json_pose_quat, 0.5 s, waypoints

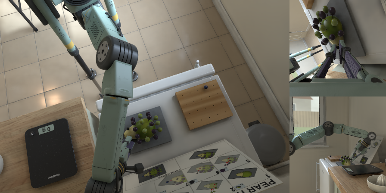R 723 -167 930, -40 47 -79, 51 -60 -62, 7. Base. Camera 861 -132 1699, -30 14 -94, 59 81 -6
{"arm": {"position": [0.723, -0.167, 0.930], "rotation": [0.307, -0.888, -0.324, 0.111], "gripper": 0.007}, "base": [0.000, 0.000, 0.000]}

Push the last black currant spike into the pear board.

{"arm": {"position": [0.721, -0.163, 0.925], "rotation": [0.304, -0.889, -0.323, 0.111], "gripper": 0.005}}
